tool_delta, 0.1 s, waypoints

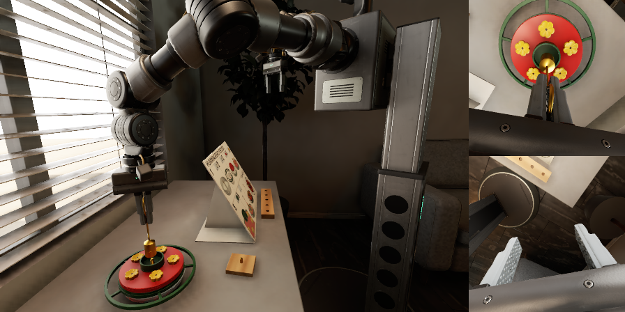R 192 -86 1058, 0 100 0, -61 0 79, 70. L -215 241 475, 0 100 0, -96 0 -28, 4. Base. Camera 410, -1 20 98, 100 3 0

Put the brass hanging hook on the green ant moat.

R499500500500501500500 L500500507500500501496 B500500500
